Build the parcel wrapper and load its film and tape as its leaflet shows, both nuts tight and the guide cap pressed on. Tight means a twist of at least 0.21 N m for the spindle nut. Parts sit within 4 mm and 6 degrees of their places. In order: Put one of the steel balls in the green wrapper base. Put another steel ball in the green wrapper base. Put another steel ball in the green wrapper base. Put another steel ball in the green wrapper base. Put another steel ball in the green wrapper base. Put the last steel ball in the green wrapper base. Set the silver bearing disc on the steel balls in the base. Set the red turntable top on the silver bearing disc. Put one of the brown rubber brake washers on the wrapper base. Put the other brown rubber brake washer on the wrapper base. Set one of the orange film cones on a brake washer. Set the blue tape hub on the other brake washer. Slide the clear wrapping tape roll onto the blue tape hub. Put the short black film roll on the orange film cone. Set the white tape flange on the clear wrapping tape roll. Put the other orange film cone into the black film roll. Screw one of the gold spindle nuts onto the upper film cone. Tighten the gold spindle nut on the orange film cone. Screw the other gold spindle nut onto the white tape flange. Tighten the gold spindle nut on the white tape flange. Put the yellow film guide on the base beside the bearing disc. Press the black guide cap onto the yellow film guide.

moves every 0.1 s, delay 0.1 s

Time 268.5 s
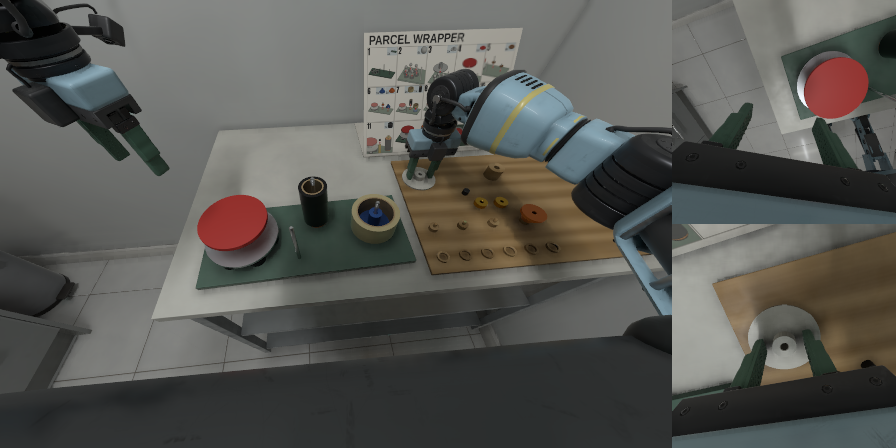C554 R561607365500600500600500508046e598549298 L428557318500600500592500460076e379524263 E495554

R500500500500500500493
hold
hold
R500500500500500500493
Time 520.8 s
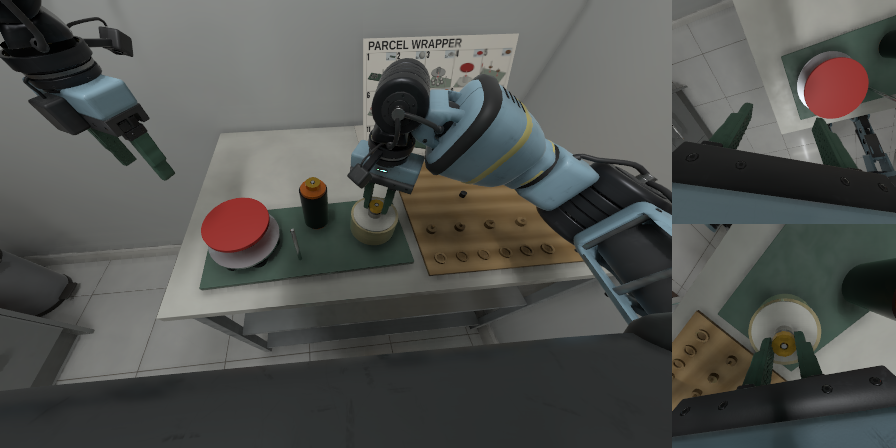C554 R524590323499600499417500555027e593559298 L428560319500600500592500460076e379525263 E495554

R500500500500540499500
R500500500500540499500
R500500500500540500500
R500500500500531500500
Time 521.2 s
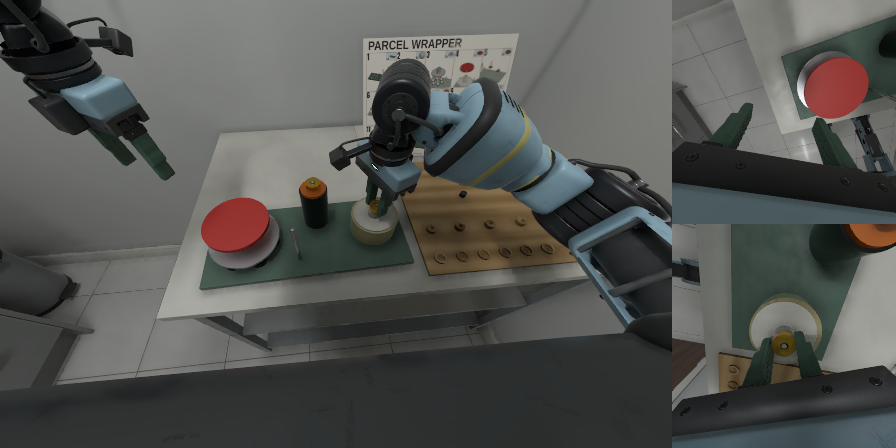C554 R524590323499600499463500593027e593562298 L428560319500600500592500460076e379525263 E495554

R500500500500515500500
hold
hold
R500500500500500500515
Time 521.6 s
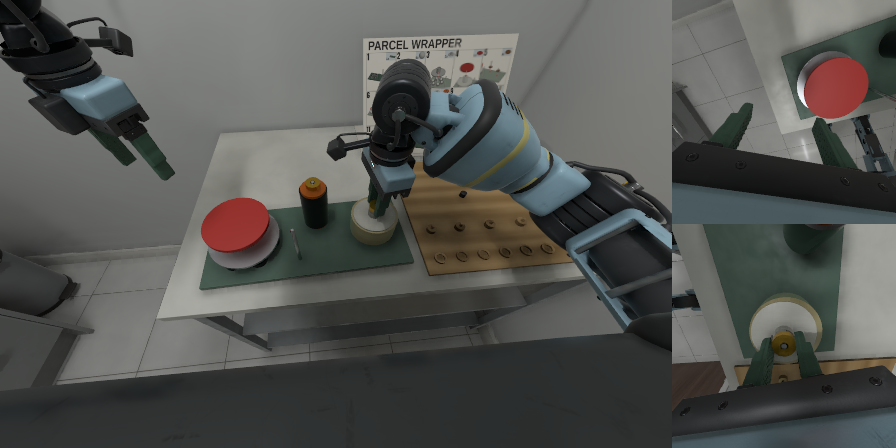C554 R524590323499600500475500597027e592562297 L428560319500600500592500460076e379525263 E495554

hold
hold
hold
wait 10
R500500500500493500500
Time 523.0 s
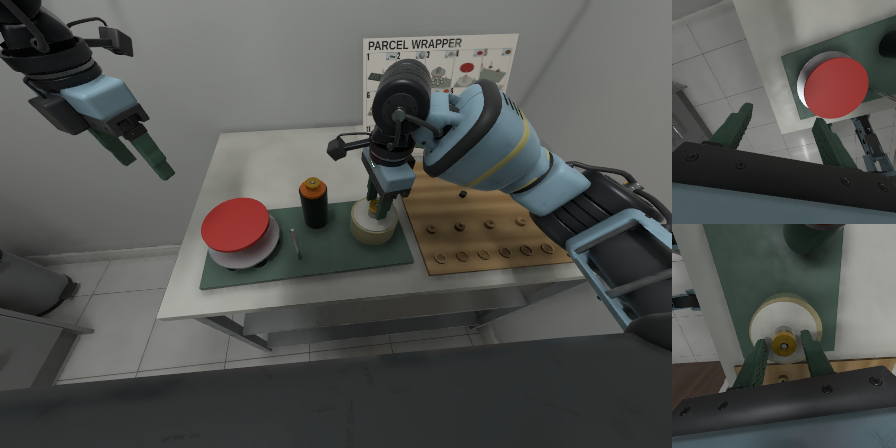C554 R524590323499600500475500597042e592562298 L428560319500600500592500460076e379525263 E495554

R500500500500481500500
R500500500500472500500
R500500500500469500500
R500500500500469500500
